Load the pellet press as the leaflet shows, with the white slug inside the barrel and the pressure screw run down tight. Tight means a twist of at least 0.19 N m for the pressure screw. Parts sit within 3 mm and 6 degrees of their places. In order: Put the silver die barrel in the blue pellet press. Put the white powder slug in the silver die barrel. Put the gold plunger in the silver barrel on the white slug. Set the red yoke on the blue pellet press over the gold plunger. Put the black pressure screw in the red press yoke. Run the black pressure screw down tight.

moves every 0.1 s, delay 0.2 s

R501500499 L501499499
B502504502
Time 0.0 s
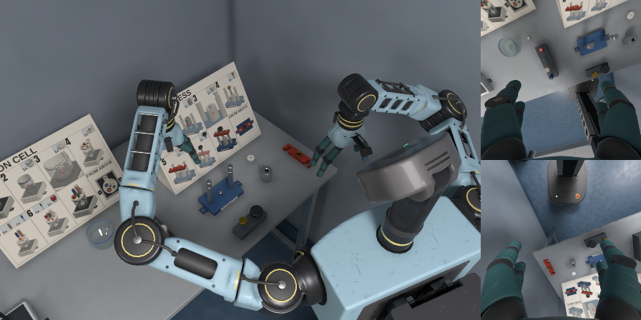C550 R564705421500600502408501461111t519434631i519566631m481566631r481434631e628685442 L454703417500600500592500539112t519566631i519434631m481434631r481566631e452681348

B509514506
B517526512
B524538518
R492500500 L492504500 B528546522
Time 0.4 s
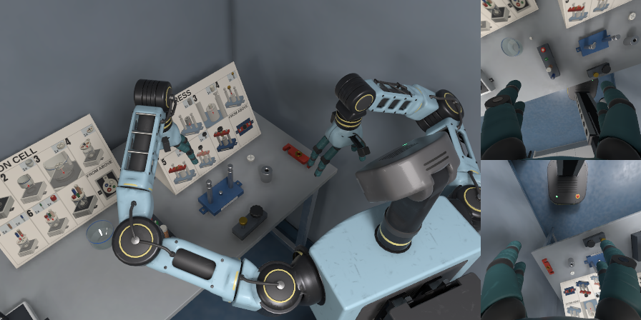C550 R561705422499600502409500459111t519434631i519566631m481566631r481434631e624685443 L451702416499600500592501540112t519566631i519434631m481434631r481566631e449681347

B530550523
B529548522
B526542519
B520532515
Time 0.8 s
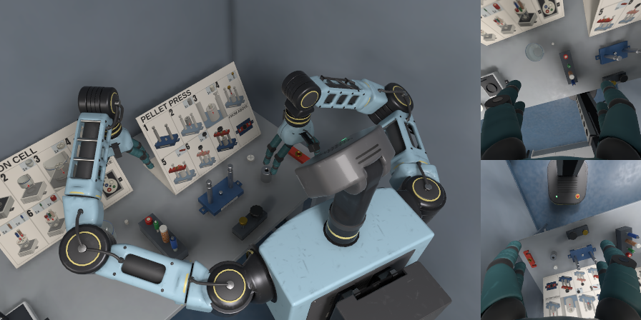C550 R530705424501600501411501454111t519434631i519566631m481566631r481434631e597685449 L421704412501600500589500546112t519566631i519434631m481434631r481566631e428681343

B512519509
hold
hold
hold
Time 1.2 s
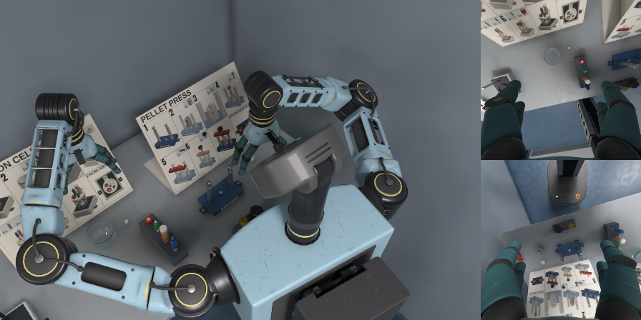C550 R513705424501600502413501450111t519434631i519566631m481566631r481434631e576685452 L404704408501600500587499549112t519566631i519434631m481434631r481566631e412681339

hold
hold
hold
hold
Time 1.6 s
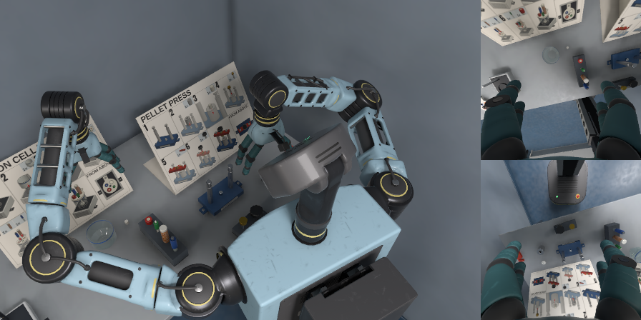C550 R516705424500600502413501451111t519434631i519566631m481566631r481434631e576685452 L407703408500600500587500549112t519566631i519434631m481434631r481566631e412681339

hold
hold
hold
hold
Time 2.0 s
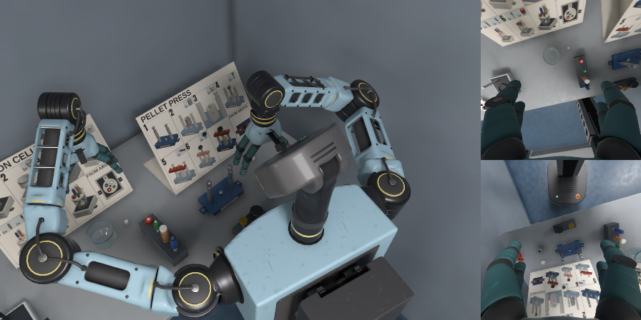C550 R515705424500600502413501451111t519434631i519566631m481566631r481434631e576685452 L406703408500600500587500549112t519566631i519434631m481434631r481566631e412681339

hold
R503509510500508500500t500509500i500491500m500491500r500509500e513496500
R506520522500517500500t500512500i500488500m500488500r500512500e525495500
R509532537500528500500t500511500i500489500m500489500r500511500e538492499
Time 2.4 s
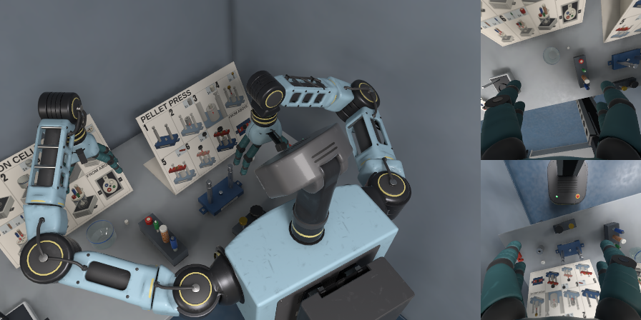C550 R515705424500600501413501451111t519434631i519566631m481566631r481434631e576685452 L406703408500600500587500549112t519566631i519434631m481434631r481566631e412681339

R510541547500535500500t500511499i500490499m500490499r500510499e539496498
R512547553501540501500t500511500i500489500m500489500r500511500e537504498
R513551556501543501500t500511500i500489500m500489500r500511500
R513552557501544501500t500512500i500488500m500488500r500512500
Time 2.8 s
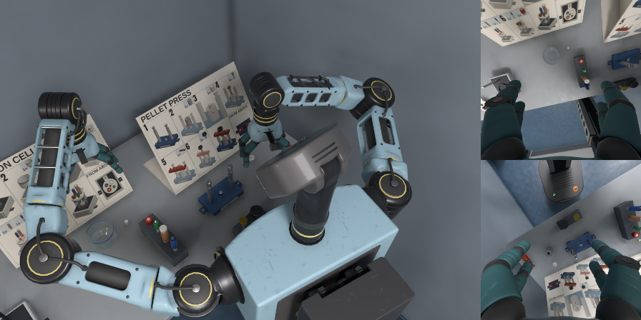C550 R517715435501600501403501478086t519449631i519552631m481552631r481448631e585683452 L406703408500600500587500549112t519566631i519434631m481434631r481566631e412681339

R512551557501544500500t500512500i500489500m500489500r500511500
R512551555501543500500t500505500i500489500m500489500r500511500
R513553553501542500500t500505500i500495500m500495500r500505500
R513557547501538500500i500495500m500495500r500505500
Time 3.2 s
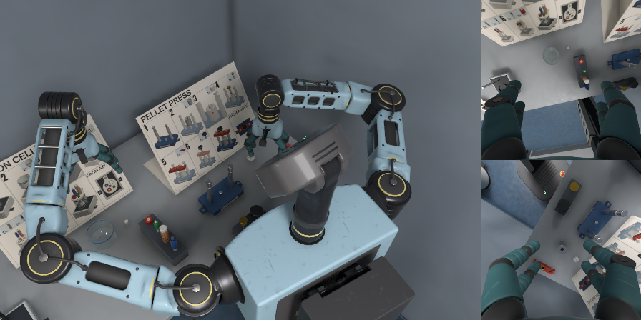C550 R519731452501600500403501524059t519464631i519539631m481539631r481461631e593688452 L406703408500600500587500549112t519566631i519434631m481434631r481566631e412681339

R511561541501533500500t500509498i500489498m500489498r500511498
R507565531501525500500t500501500i500498500m500498500r500502500
R503566522502518500500
R501558513502511500500
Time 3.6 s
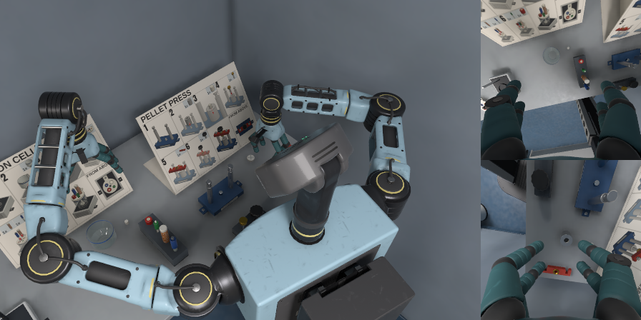C550 R522749467502600499420502560044t519470630i519531631m481531631r481469631e596695452 L406703408500600500587500549112t519566631i519434631m481434631r481566631e412681338

R500546507502506501500i500502500m500502500r500498500
R500529503501503501500
hold
hold
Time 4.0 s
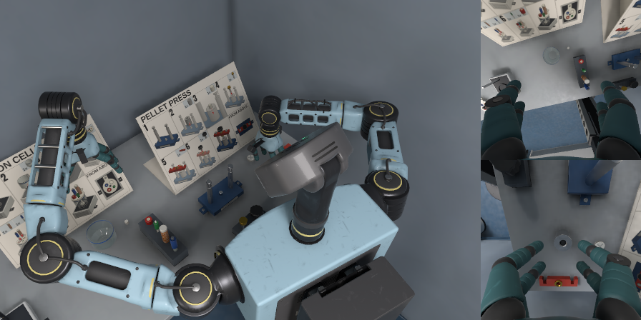C550 R522766472502600500429502570049t519467631i519533631m481533631r481467631e595703452 L406703408500600500587500549112t519566631i519434631m481434631r481566631e412681338

hold
hold
hold
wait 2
R501499498
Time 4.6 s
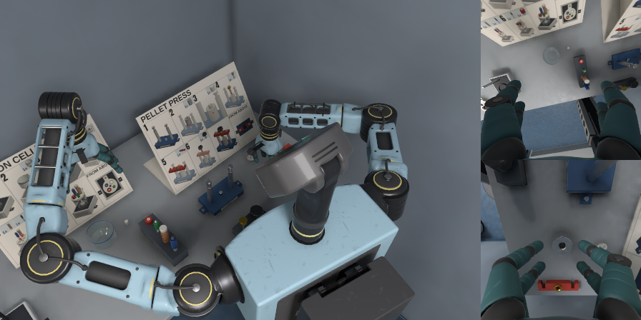C550 R522769472502600500429501570049t519467631i519533631m481533631r481467631e595704451 L406703408500600500587500549112t519566631i519434631m481434631r481566631e412681338

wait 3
R501509502
R501519504
R501526504
R502528503
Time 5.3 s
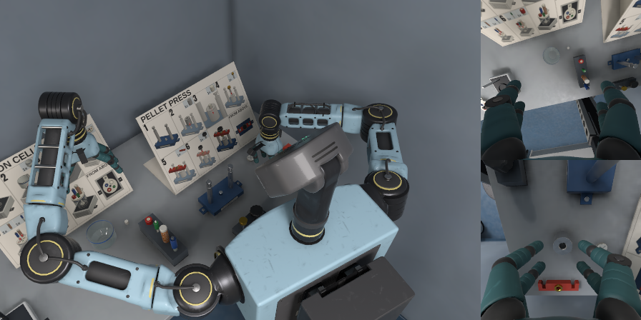C550 R522769472502600500429501570049t519467631i519533631m481533631r481467631e595704451 L406703408500600500587500549112t519566631i519434631m481434631r481566631e412681338

R501526501
R502523499
R501515499
hold
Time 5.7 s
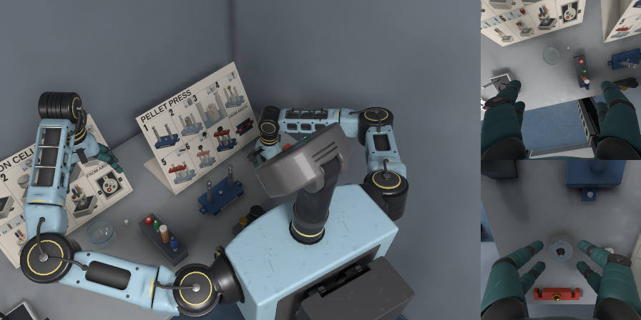C550 R522778473502600500429501570049t519467631i519533631m481533631r481467631e593708451 L406703408500600500587500549112t519566631i519434631m481434631r481566631e412681338

R501503499
hold
hold
hold
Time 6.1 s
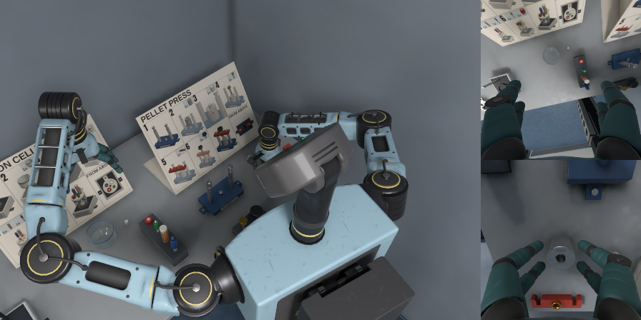C550 R522781473502600500429501570049t519467631i519533631m481533631r481467631e593710451 L406703408500600500587500549112t519566631i519434631m481434631r481566631e412681338

Rt500506500i500494500m500494500r500506500
Rt500512500i500488500m500488500r500512500
Rt500512500i500488500m500488500r500512500
Rt500512500i500488500m500488500r500512500
Rt500505498i500493498m500493498r500507498
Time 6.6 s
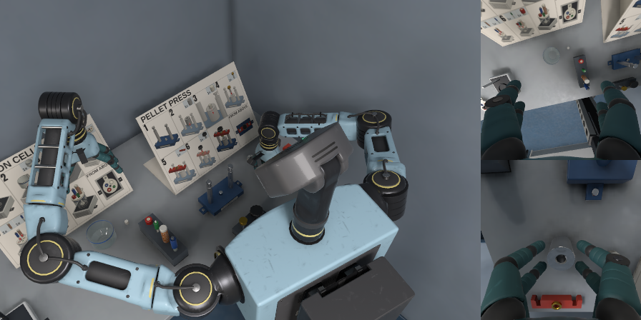C550 R522782473502600500429501570040t519472631i519529631m481529631r481471631e593710451 L406703408500600500587500549112t519566631i519434631m481434631r481566631e412681338

Rt500514495i500479492m500479492r500521492
Rt500522489i500467482m500468483r500532483
hold
R501497499r500529484
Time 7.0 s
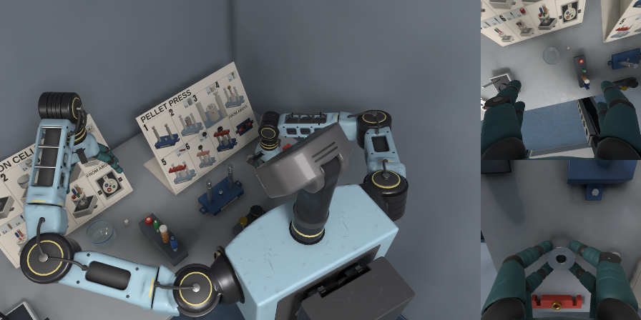C550 R522782473502600500429501570020t519482630i519519630m481517630r481483630e593710451 L406703408500600500587500549112t519566631i519434631m481434631r481566631e412681338

R500487499t499518492m500473485e499492502
R500473500
R499454500t499519491i500468482m500471483r500531482
R500438500t499521489i500465478m500467479r500535478
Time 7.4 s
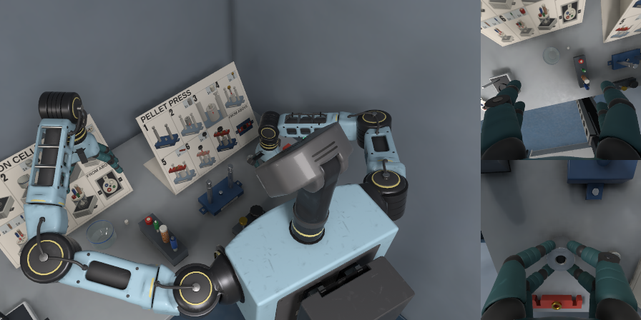C550 R522781473502600500429501570015t520485629i519516630m481515629r481484630e593709451 L406703408500600500587500549112t519566631i519434631m481434631r481566631e412681338

R499430497t499524487i500461473m500464475r500538473
R496428494t498525486i500460471m500462473r500539471
R487430489e488474504
R475434483e477475505
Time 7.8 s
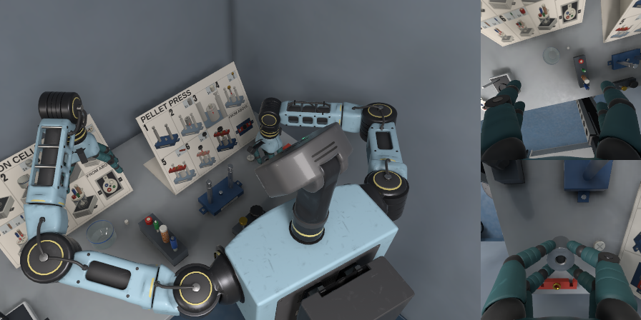C550 R522765473501600501429500571014t520486628i519516630m481514629r481485630e595703452 L406703408500600500587500549112t519566631i519434631m481434631r481566631e412681338

R461447477e462479505
R449462472e451485504
R441479468e444490501
R436491465e440494497
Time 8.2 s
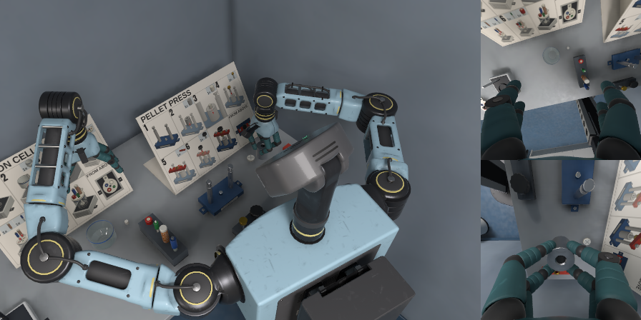C550 R516745469501600500429501571014t520486628i519516630m481514629r481485629e590695453 L406703408500600500587500549112t519566631i519434631m481434631r481566631e411681338

R436505465
R440516467
R454534473
R469549481
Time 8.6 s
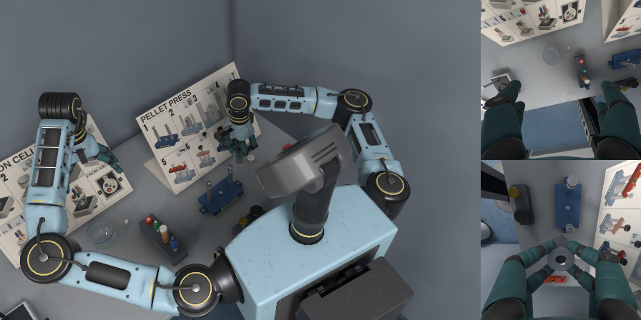C550 R496741459502600500429502571014t520486628i519516630m481514629r481485629e572693453 L406704408500600500587500549112t519566631i519434631m481434631r481566631e412682339

R484560489
R494563494e491527495
R499556497
R501543499
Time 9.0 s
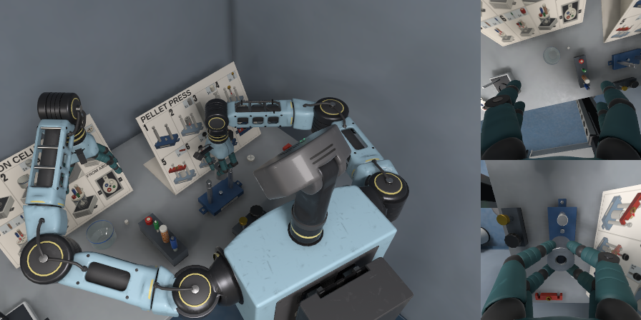C550 R484754452503600500429502571014t520486628i519516630m481514629r481485629e560699450 L406703408500600500587500549112t519566631i519434631m481434631r481566631e412682339

R501527499
Rt498524488i501460472m501463474r501539472
hold
hold
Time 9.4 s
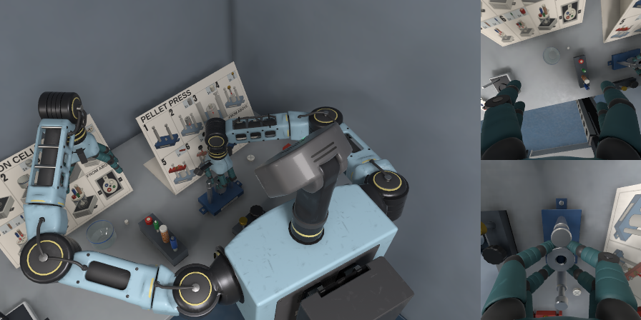C550 R483770452502600500429502571014t520486628i519516629m481514629r481485629e558706448 L406703408500600500587500549112t519566631i519434631m481434631r481566631e412681338

hold
Rt498523488i501461473m501464475r501538473
Ri501462473m501464475r501538473
Rt498522489i501462474m501465476r501537474
R502498500i501462474m501465476r501537474
R503498500i501462474m501465476r501537474
Ri501462474m501465476r501537474
Ri501462474m501465476r501537474
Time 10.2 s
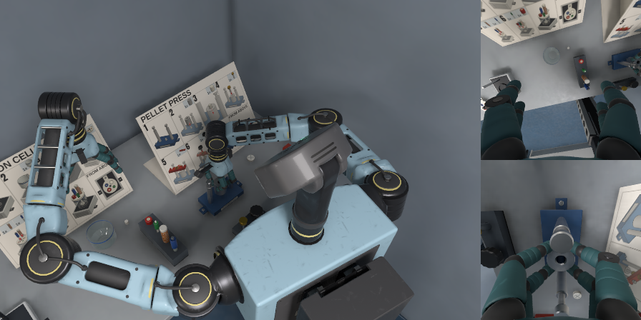C550 R483771452502600500429501570014t520486629i519516630m481514629r481485629e558706448 L406703408500600500587500549112t519566631i519434631m481434631r481566631e412681338

Ri501462474m501465476r501537474
Ri501462474m502465476r501537474
Ri502462474m502465476r502537474
Ri502462474m502465476r502537474
R501499499i502462474m502465476r502537474
R500501500i502462474m502465476r502537474
R499503500500501500500i502462474m502465476r502537474
R499504500i502462474m502465476r502537474
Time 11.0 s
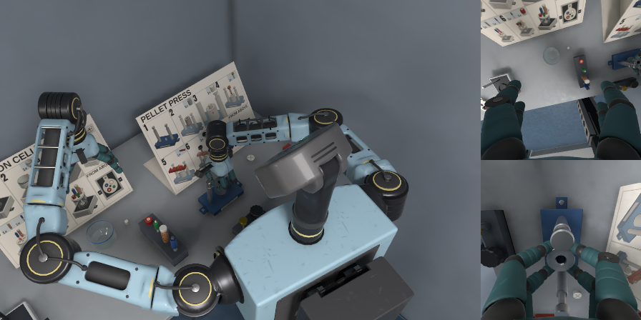C550 R483771452502600500429501570014t520486629i519516630m481514629r481485629e559706448 L406703408500600500587500549112t519566631i519434631m481434631r481566631e412681338

R500505499i502462474m502465476r502537474
R501505499i502462474m502465476r502537474
R501505499i502462474m502465476r502537474
R501505499i502462474m502465476r502537473
